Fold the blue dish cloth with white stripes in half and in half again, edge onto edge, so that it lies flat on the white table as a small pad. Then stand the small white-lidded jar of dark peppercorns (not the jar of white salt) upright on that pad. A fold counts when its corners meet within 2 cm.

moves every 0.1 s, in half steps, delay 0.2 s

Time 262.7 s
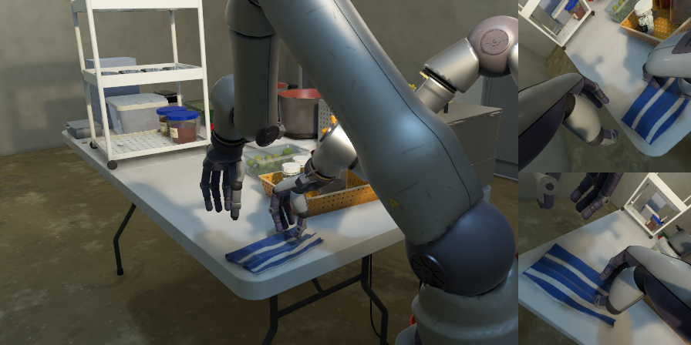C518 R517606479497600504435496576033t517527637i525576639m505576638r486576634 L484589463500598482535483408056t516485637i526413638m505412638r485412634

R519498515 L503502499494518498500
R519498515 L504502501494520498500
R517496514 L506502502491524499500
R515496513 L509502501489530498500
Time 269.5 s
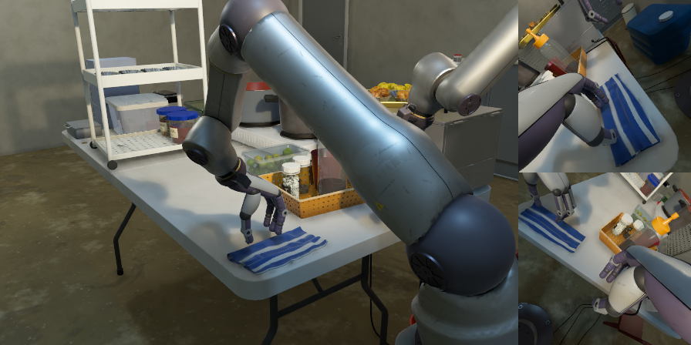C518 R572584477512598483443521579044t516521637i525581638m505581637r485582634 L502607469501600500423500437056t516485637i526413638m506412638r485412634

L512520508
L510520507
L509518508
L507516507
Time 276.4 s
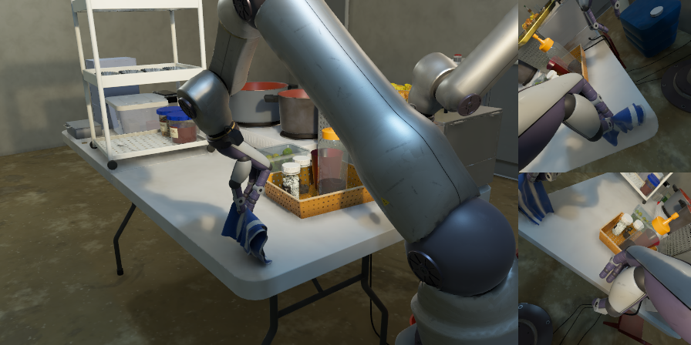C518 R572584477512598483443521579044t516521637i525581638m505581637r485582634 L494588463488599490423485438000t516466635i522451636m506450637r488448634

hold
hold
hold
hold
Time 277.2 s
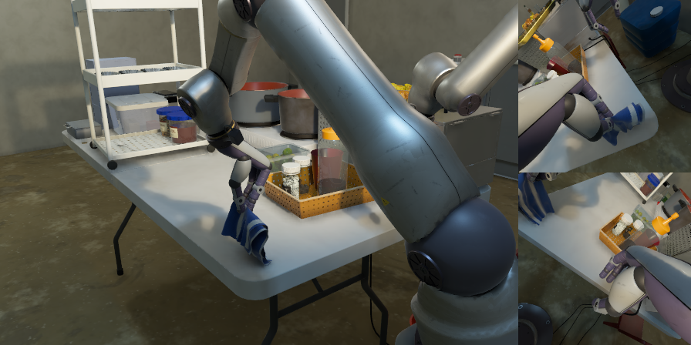C518 R572584477512598483443521579044t516521637i525581638m506581637r485582634 L494588463488599490423485438000t516466635i522451636m506450637r488448634

L503474502
L502476501
L500482500
L500490500
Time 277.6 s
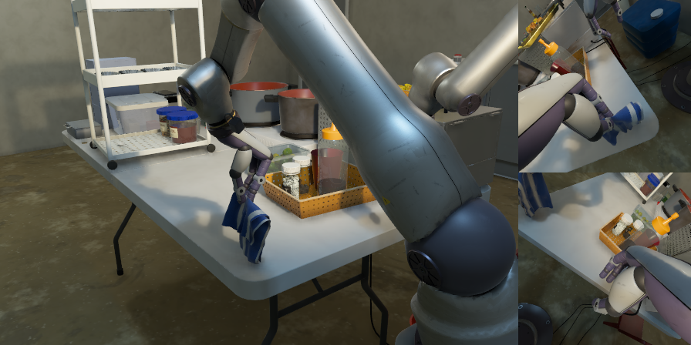C518 R572584477512598483443521579044t516521637i525581638m505581637r485582634 L495582464488599490423485438000t516466635i522451636m505450637r488448634

hold
hold
hold
hold
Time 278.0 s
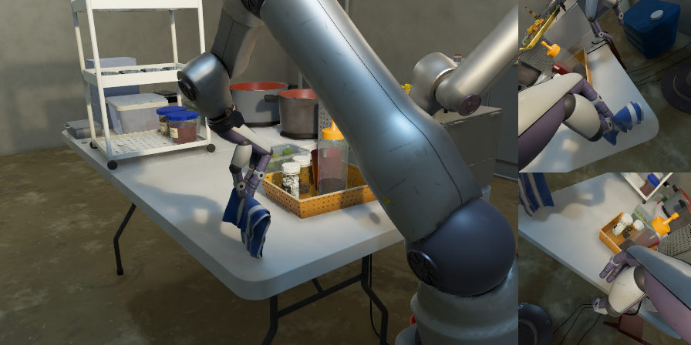C518 R572584477512598483443521579044t516521637i525581638m505581637r485582634 L495580464488599490423485438000t516466635i522451636m505450637r488448634

hold
hold
hold
L506514506499500502500
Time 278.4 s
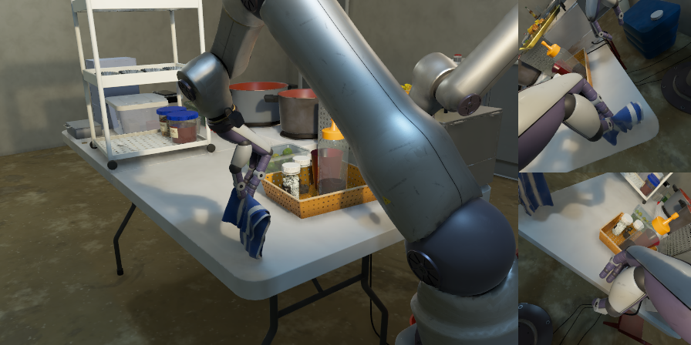C518 R572584477512598483443521579044t516521637i525581638m505581637r485582634 L495580464488599490423485438000t516466635i522451636m505450637r488448634

L512530511498500503500
L519542515497500505500
L525546519497500505500
L530546523497500505500t503478493
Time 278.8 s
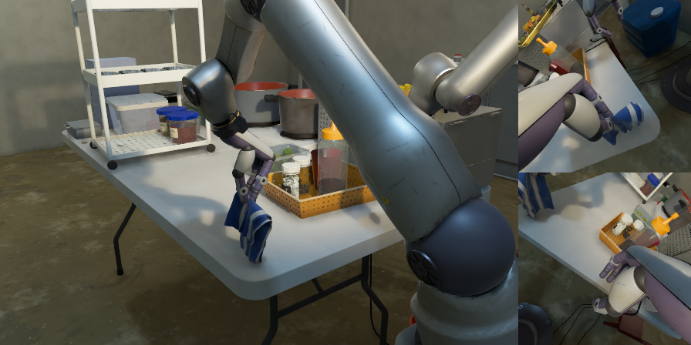C518 R572584477512598483443521579044t516521637i525581638m505581637r485582634 L496585465487598489423483438000t516466635i522451636m505450637r488448634

L532544524497500505500
L533540527498500503500
L531536526499500502500
L527528521499500502500
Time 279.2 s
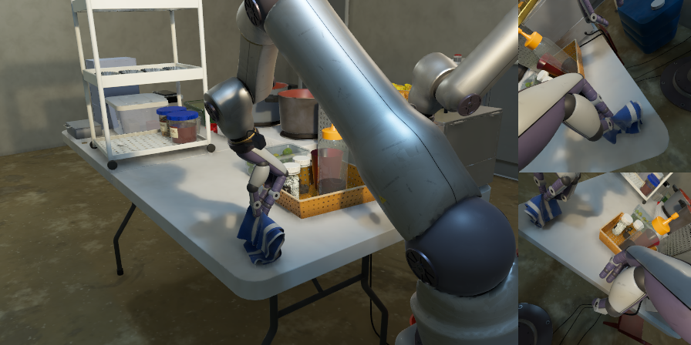C518 R572584477512598483443521579044t516521637i525581638m505581637r485582634 L503595470483598486424478439000t516466635i522451636m506450637r488448634

L520520513
L510510507
hold
hold
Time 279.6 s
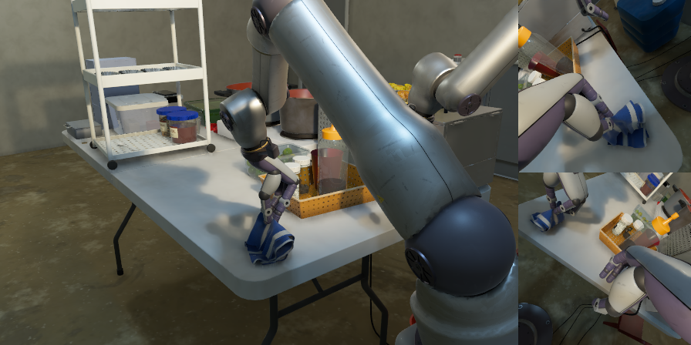C518 R572584477512598483443521579044t516521637i525581638m506581637r485582634 L508600474482597485424477439000t516466635i522451636m505450637r488448634

hold
L503498499499510502500
L504496501497522505500
L506496499496530507500
L506496499496532507500
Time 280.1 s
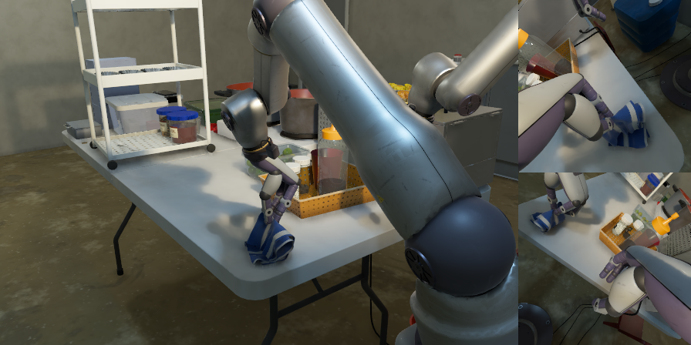C518 R572584477512598483443521579044t516521637i525581638m505581637r485582634 L508600474480597486421476444000t516466635i522451636m506450637r488448634

L504496501498526506500
L503496499498520503500
hold
L502500501499504502500
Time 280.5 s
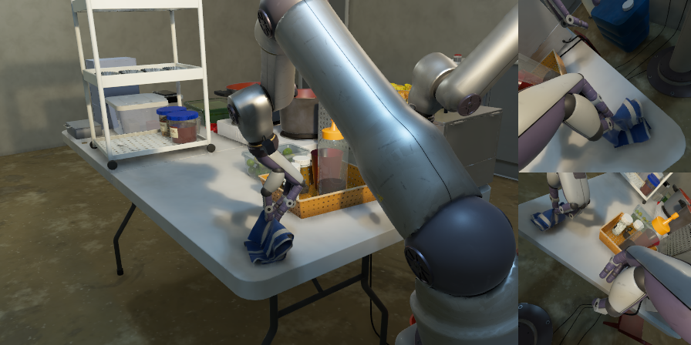C518 R572584477512598483443521579044t516521637i525581638m505581637r485582634 L509599474473596488412471462000t516466635i522451636m506450637r488448634

L500500500
hold
hold
hold
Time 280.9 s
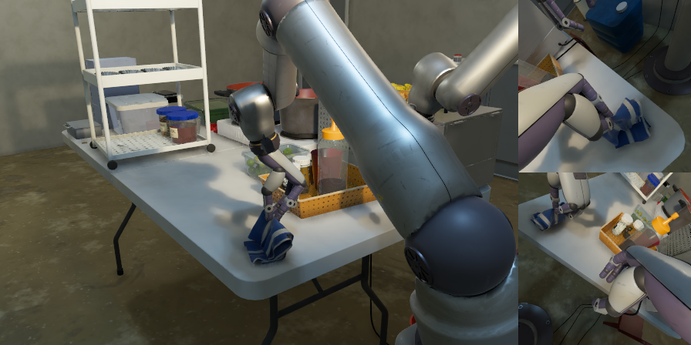C518 R572584477512598483443521579044t516521637i525581638m505581637r485582634 L509599474472595488411470465000t516466635i522451636m506450637r488448634

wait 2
L502502501
L508508503
L514516507500502500500
L516522508501504498500
L513526506
L508524503501502498500
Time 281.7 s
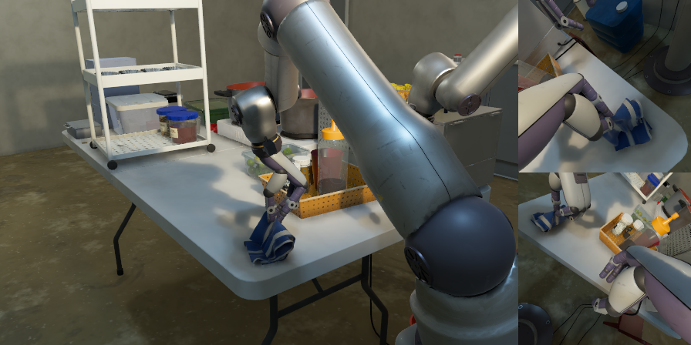C518 R572584477512598483443521579044t516521637i525581638m506581637r485582634 L510601475472595488411470466000t516466635i522451636m506450637r488448634

L505522503501504498500
L503512502501502498500
hold
hold
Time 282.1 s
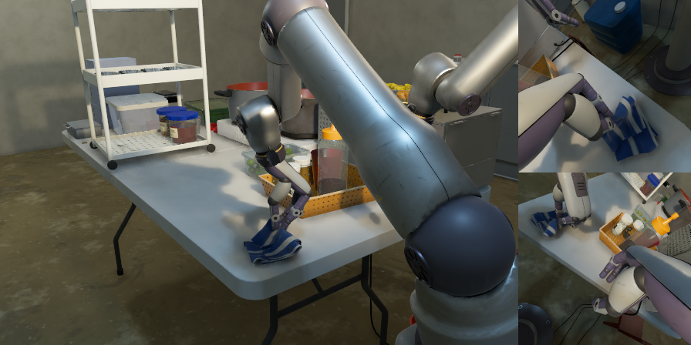C518 R572584477512598483443521579044t516521637i525581638m506581637r485582634 L512606476473596490410471468000t516466635i522451636m506450637r488448634

hold
L498508499
L495516497
L492516497
L491512496
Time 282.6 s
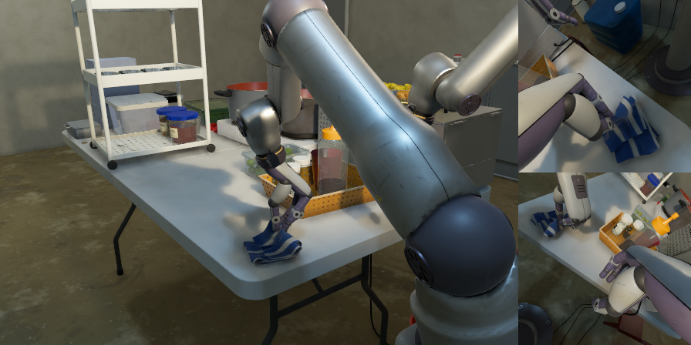C518 R572584477512598483443521579044t516521637i525581638m505581637r485582634 L513607476473596490410472468000t516466635i522451636m505450637r488448634

L488510497
L489508495
hold
L498500499
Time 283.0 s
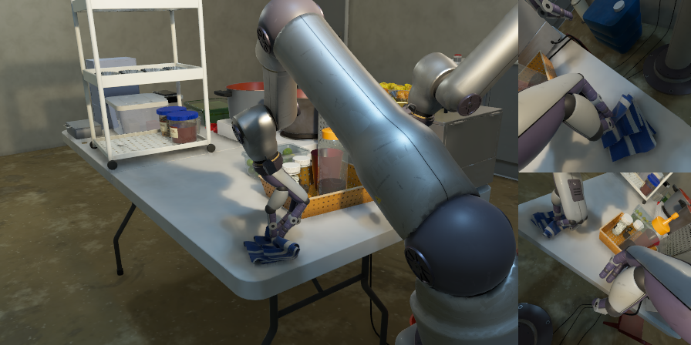C518 R572584477512598483443521579044t516521637i525581638m505581637r485582634 L511610475474596490410472468000t516466635i522451636m506450637r488448634

hold
hold
L503486502499500502500
L507472504
L505464503499500502500
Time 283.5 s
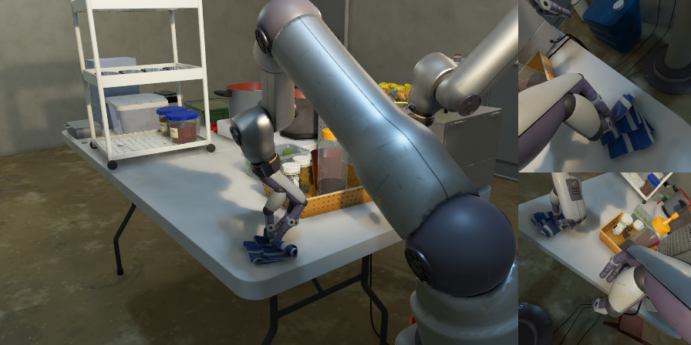C518 R572584477512598483443521579044t516521637i525581638m505581637r485582634 L510610475473596490410472468000t516466635i522451636m506450637r488448634

L499464497498500503500
L493462496
L488466492499500502500
L481476489
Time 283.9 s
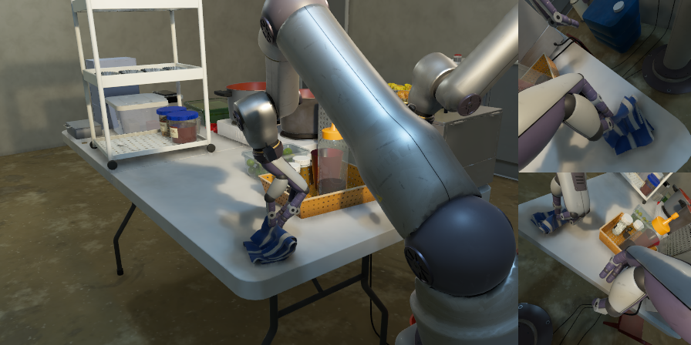C518 R572584477512598483443521579044t516521637i525581638m505581637r485582634 L510602475471595489410469468000t516466635i522451636m506450637r488448634

L476488486499502502500
L476496486
L480500487500502500500
L487502491
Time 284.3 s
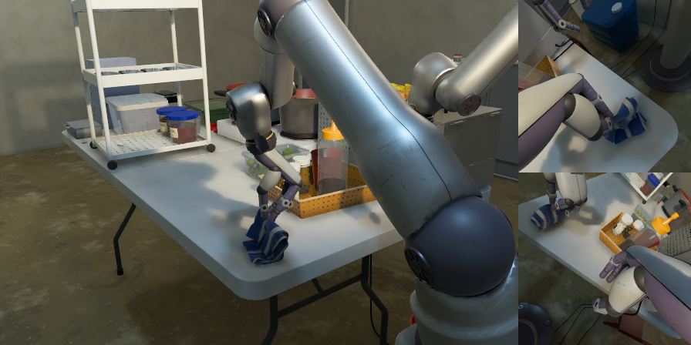C518 R572584477512598483443521579044t516521637i525581638m506581637r485582634 L506598472470595489410468469000t516466635i522451636m506450637r488448634

hold
hold
hold
hold
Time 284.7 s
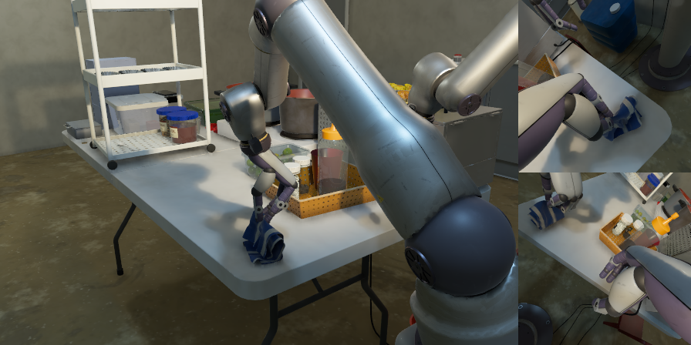C518 R572584477512598483443521579044t516521637i525581638m505581637r485582634 L504598471471595489410469469000t516466635i522451636m505450637r488448634

hold
hold
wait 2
L501496503493498500500
L499492504487496498500
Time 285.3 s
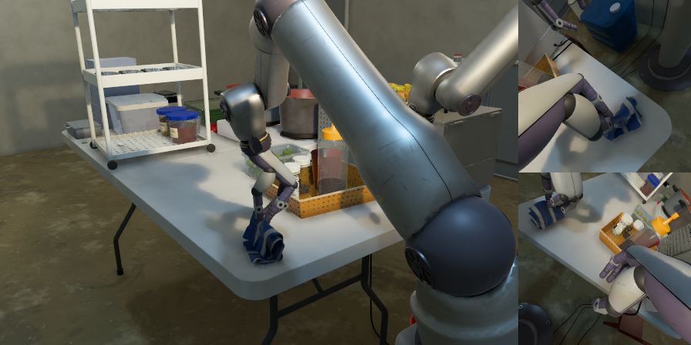C518 R572584477512598483443521579044t516521637i525581638m506581637r485582634 L504598471470595489410469469000t516466635i522451636m506450637r488448634

L499490504482494498500
L499490502479494498500
L501492503482494498500
L499494502488496499500
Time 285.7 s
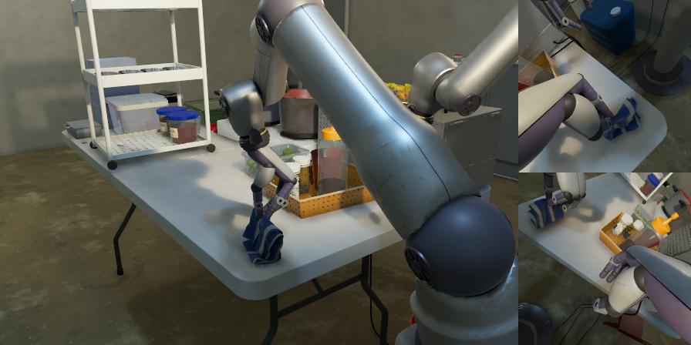C518 R572584477512598483443521579044t516521637i525581638m505581637r485582634 L504596471472594478411467470000t516466635i522451636m506450637r488448634

L499496502494498498500
hold
hold
hold
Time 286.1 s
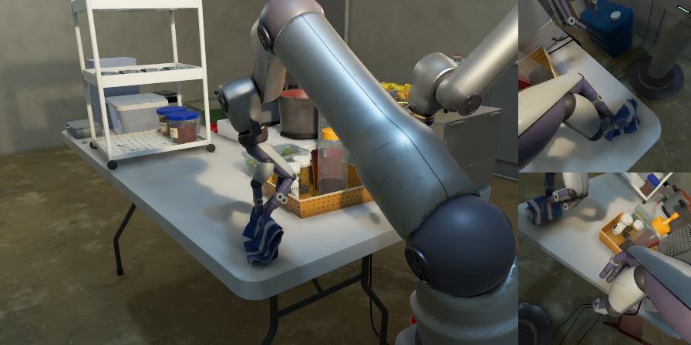C518 R572584477512598483443521579044t516521637i525581638m505581637r485582634 L504595471474592471411466470000t516466635i522451636m505450637r488448634

hold
hold
hold
hold
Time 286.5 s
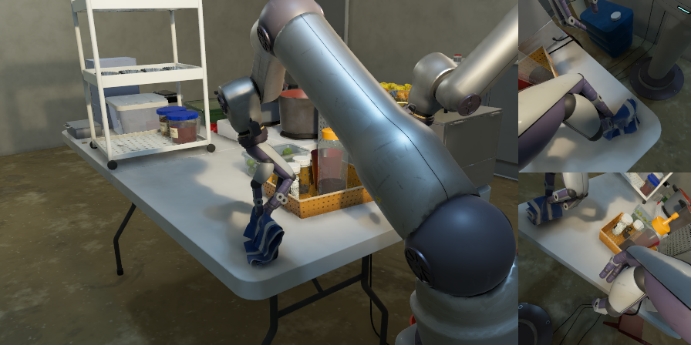C518 R572584477512598483443521579044t516521637i525581638m505581637r485582634 L504595471474592471411466470000t516466635i522451636m505450637r488448634

L501506498
L499510497
L496510495499500502500
L493506493499502504500
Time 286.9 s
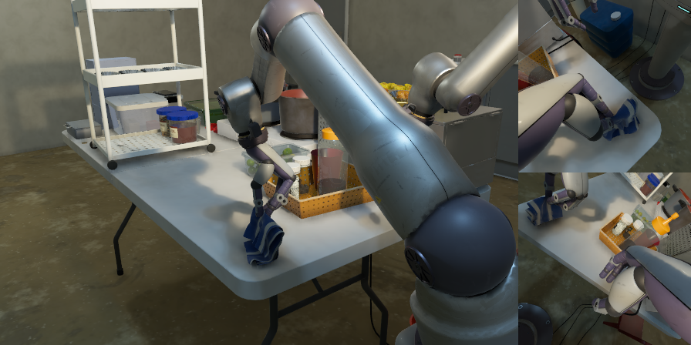C518 R572584477512598483443521579044t516521637i525581638m505581637r485582634 L504596471474592471411466470000t516466635i522451636m506450637r488448634

L490504493498502506500
L489502495499502504500
L493500496499502502500
hold
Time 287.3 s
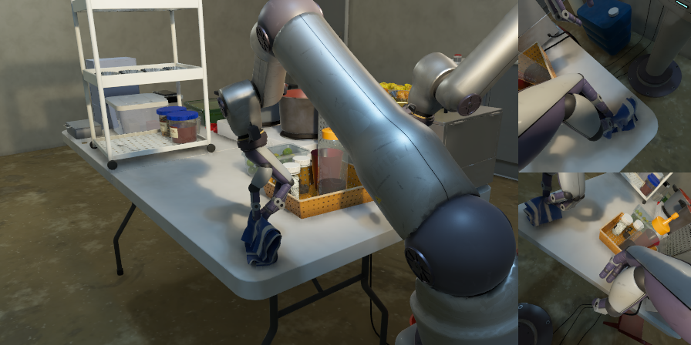C518 R572584477512598483443521579044t516521637i525581638m505581637r485582634 L502597470471591470412462471000t516466635i522451636m505450637r488448634

L502500501
hold
hold
hold
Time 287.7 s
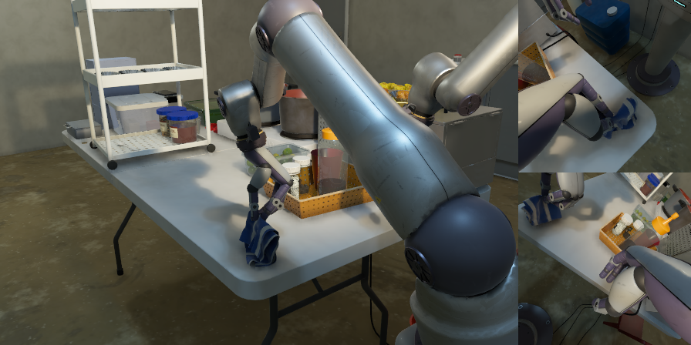C518 R572584477512598483443521579044t516521637i525581638m506581637r485582634 L501597469471591470412462472000t516466635i522451636m505450637r488448634

hold
hold
hold
hold
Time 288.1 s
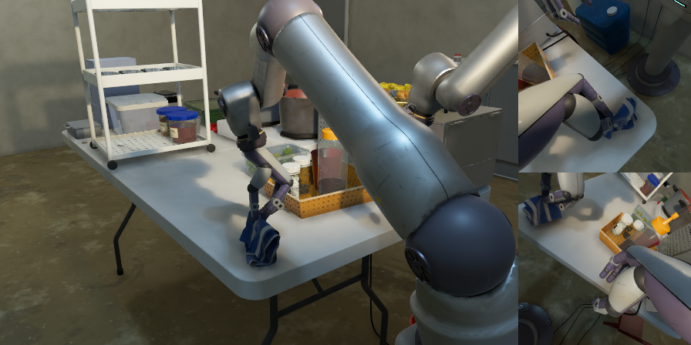C518 R572584477512598483443521579044t516521637i525581638m505581637r485582634 L501597469471591470412462472000t516466635i522451636m505450637r488448634

hold
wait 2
L494500498
L489500495
L486500493
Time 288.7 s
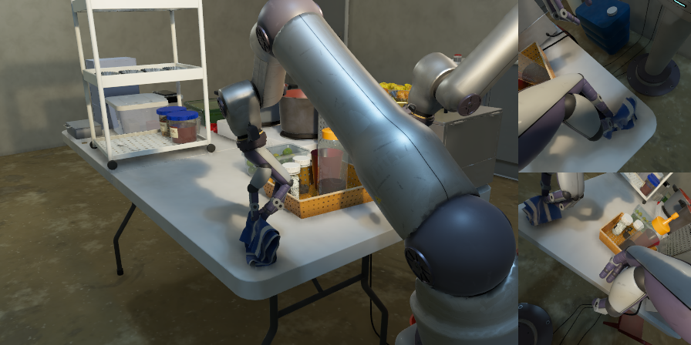C518 R572584477512598483443521579044t516521637i525581638m505581637r485582634 L501597469471591470412462472000t516466635i522451636m506450637r488448634

L487498494
hold
L498500499
hold
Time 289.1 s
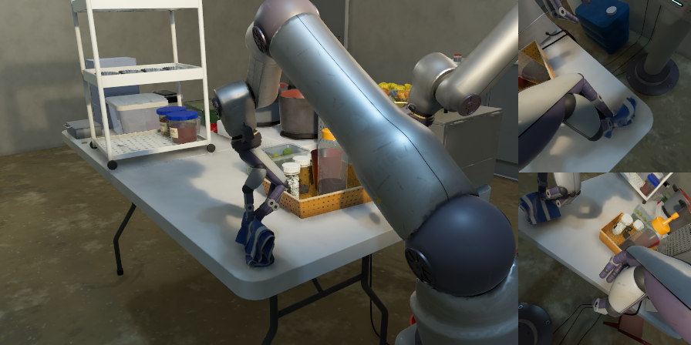C518 R572584477512598483443521579044t516521637i525581638m505581637r485582634 L498597468471591470412462472000t516466635i522451636m505450637r488448634

hold
hold
hold
hold
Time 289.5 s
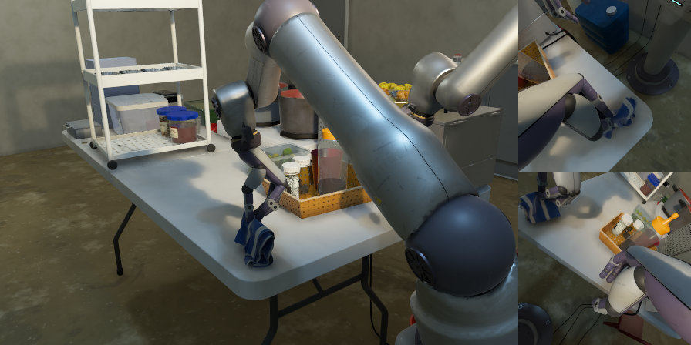C518 R572584477512598483443521579044t516521637i525581638m505581637r485582634 L498597468471591470412462472000t516466635i522451636m506450637r488448634

hold
hold
L500502500
L503508499503502502500
L507516500506502502500
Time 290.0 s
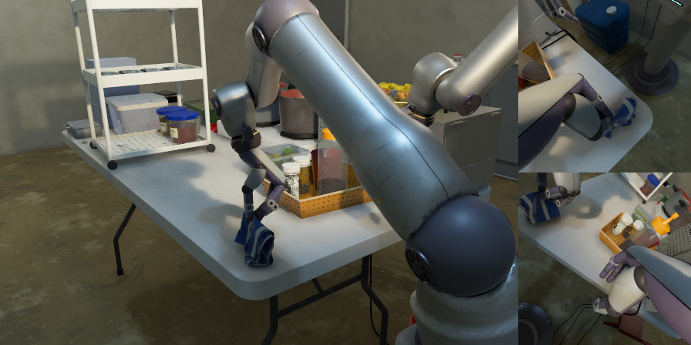C518 R572584477512598483443521579044t516521637i525581638m505581637r485582634 L498597468471591470412462472000t516466635i522451636m505450637r488448634

L514518504507502500500
L517522507510504499500
L520524506511504498500
L518522505511504498500
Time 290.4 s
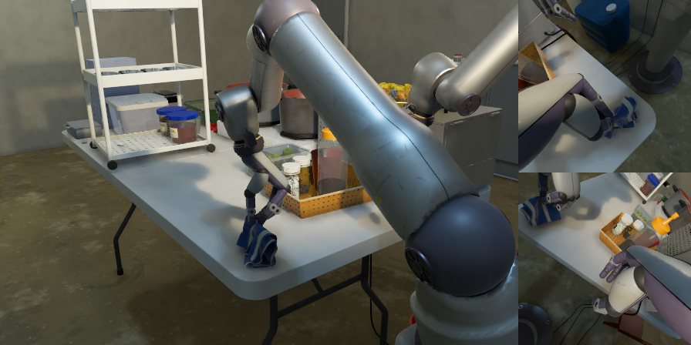C518 R572584477512598483443521579044t516521637i525581638m506581637r485582634 L500600469470592474412463472000t516466635i522451636m505450637r488448634

L515520503510504499500
L511518502510502499500
L506510502
hold
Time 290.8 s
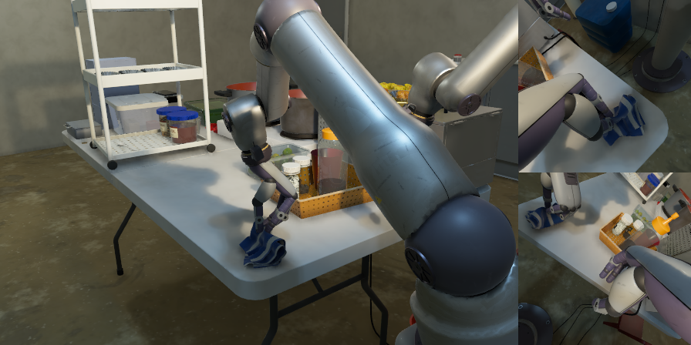C518 R572584477512598483443521579044t516521637i525581638m505581637r485582634 L504605470470594482411465472000t516466635i522451636m505450637r488448634

L500500500
hold
hold
L508508503503502499500
L514514504504502501500
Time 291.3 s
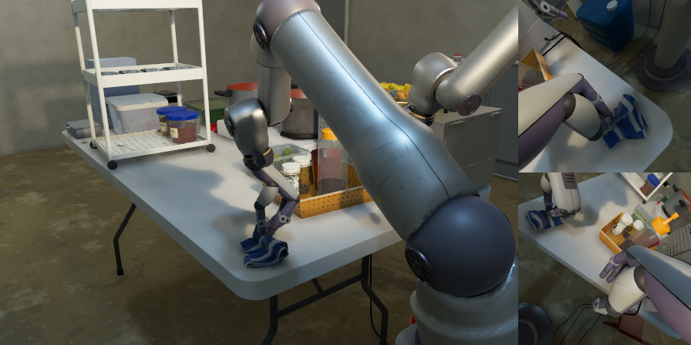C518 R572584477512598483443521579044t516521637i525581638m506581637r485582634 L505606470470594484410467471000t516466635i522451636m505450637r488448634

L517516504504502501500
L517516504504502501500
L514516504503502502500
L512514503503502502500
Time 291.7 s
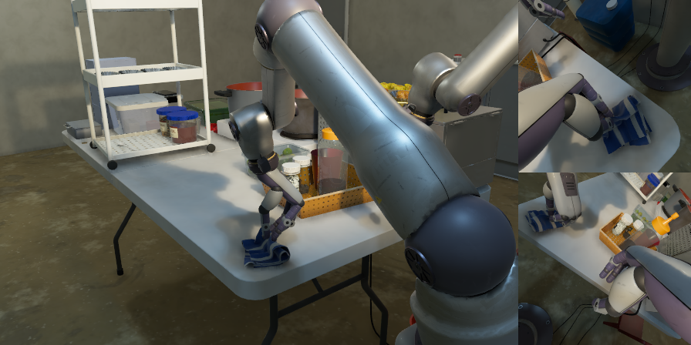C518 R572584477512598483443521579044t516521637i525581638m506581637r485582634 L507609471470594487410467471000t516466635i522451636m505450637r488448634

L508508503
hold
hold
hold
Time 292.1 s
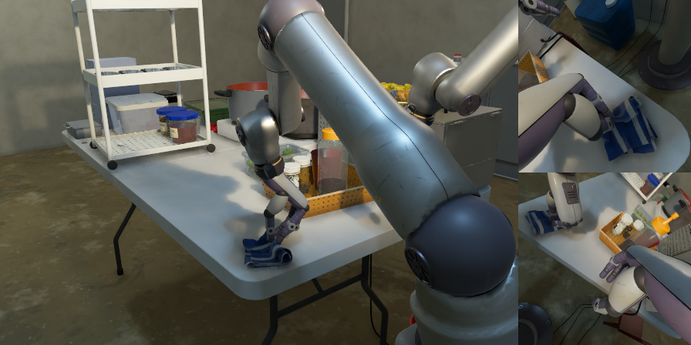C518 R572584477512598483443521579044t516521637i525581638m505581637r485582634 L510611472468594490410467471000t516466635i522451636m506450637r488448634

L502502501500492500500
L505502503500484500500
L508502506500480500500
L510502507500478500500
L508500506500480500500
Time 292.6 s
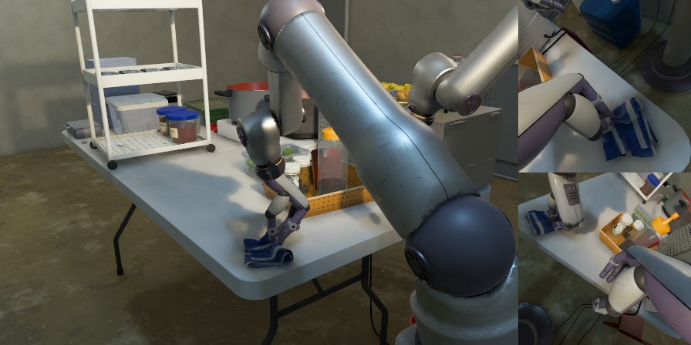C518 R572584477512598483443521579044t516521637i525581638m506581637r485582634 L510612472469594487413467464000t516466635i522451636m506450637r488448634

L505500503500486500500
hold
hold
hold
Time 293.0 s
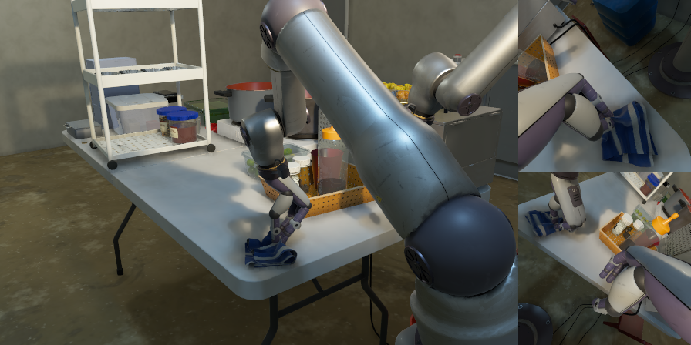C518 R572584477512598483443521579044t516521637i525581638m505581637r485582634 L512612473471594483418466454000t516466635i522451636m505450637r488448634

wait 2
Lt503480494i499511495m500504497r500499500
L502500501t502488497i500500499m500495499r499491501
Lt501501500i502484502m500481501r498479502
Lt500509501i502477502m500476501r498479500
Lt500513502i502476500m500483500r499488499
Lt500508501m500489500r499493499
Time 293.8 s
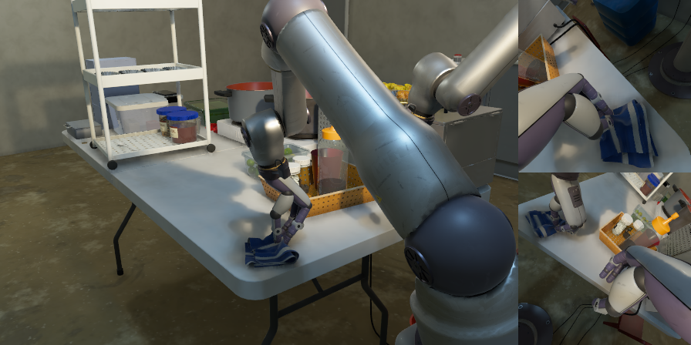C518 R572584477512598483443521579044t516521637i525581638m506581637r485582634 L512612473471594483418467454007t517464635i523442638m506438637r487433635

Lt500503501i501494500
Li500499500
hold
L502500501
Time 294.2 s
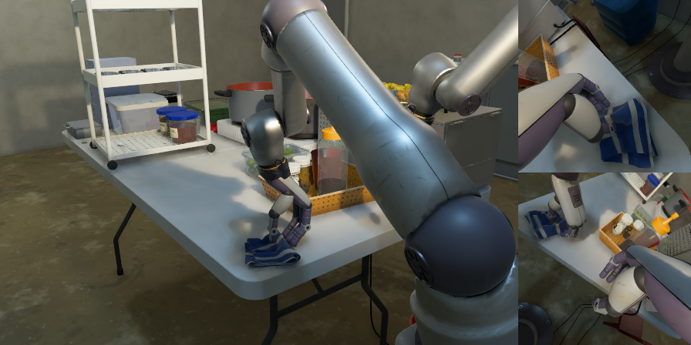C518 R572584477512598483443521579044t516521637i525581638m505581637r485582634 L512612473471594483418467454036t516475637i525423638m506423638r486422634

L503500502t500499500
L505500503
L506500502
hold
L502496501
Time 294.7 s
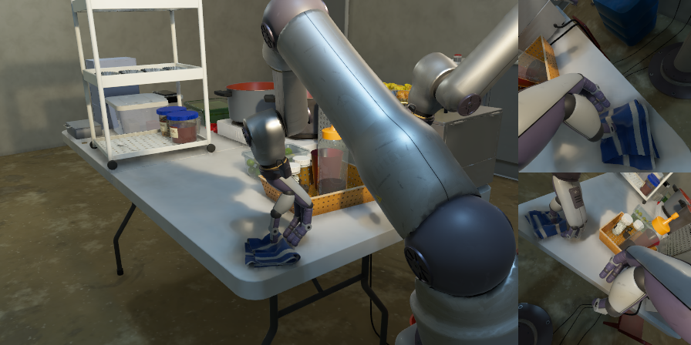C518 R572584477512598483443521579044t516521637i525581638m506581637r485582634 L513612474471594483418467454035t516474637i525423638m505422638r486422634

L502484501
L502472501
L500466500
L497460498502500497500
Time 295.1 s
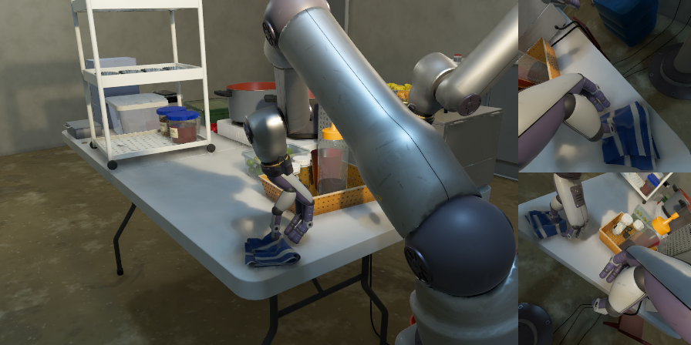C518 R572584477512598483443521579044t516521637i525581638m506581637r485582634 L513610474471594483418466454035t516474637i525423638m505422638r486422634

L489454495505502489500
L481450492508504484500
L478448490509506482500
L480452491509506482500
